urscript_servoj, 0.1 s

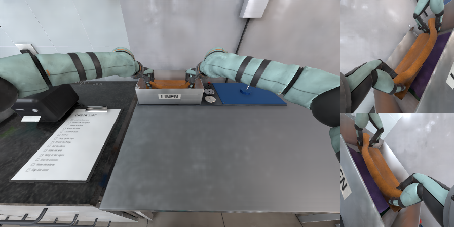R joints 110 48 -82 71 89 -52 49, 739 -73 64, 20 9 -98, 90 38 22, 5, tips 12 27 106, 16 44 106, 4 44 106. L joints 118 52 -98 74 95 -42 48, 740 109 65, 21 -8 -97, -91 35 -22, 4, tips 12 -28 105, 14 -45 106, 3 -44 106. Torso joints 132. Base. Head 1 27. Camera 235 2 351, 72 2 -69, 2 -100 -1
servoj([1.9267, 0.8345, -1.4371, 1.2468, 1.5619, -0.9100, 0.8604]) # right
rq_move(241) # right
set_thumb([0.012, 0.027, 0.106]) # right
set_index([0.016, 0.044, 0.106]) # right
set_middle([0.004, 0.044, 0.106]) # right
servoj([2.0681, 0.9135, -1.7176, 1.2877, 1.6664, -0.7312, 0.8407]) # left
rq_move(244) # left
set_thumb([0.012, -0.028, 0.105]) # left
set_index([0.014, -0.045, 0.106]) # left
set_middle([0.003, -0.044, 0.106]) # left
set_torso([0.132])
set_base([0.000, 0.000, 0.0000])
set_head([0.0247, 0.4734])

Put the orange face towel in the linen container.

servoj([1.9272, 0.8342, -1.4368, 1.2440, 1.5650, -0.9124, 0.8569]) # right
rq_move(255) # right
set_thumb([0.015, 0.051, 0.097]) # right
set_index([0.016, 0.029, 0.099]) # right
set_middle([0.004, 0.036, 0.102]) # right
servoj([2.0675, 0.9105, -1.7154, 1.2791, 1.6796, -0.7389, 0.8265]) # left
rq_move(255) # left
set_thumb([0.015, -0.050, 0.097]) # left
set_index([0.017, -0.030, 0.100]) # left
set_middle([0.004, -0.036, 0.102]) # left
set_head([0.0266, 0.4745])
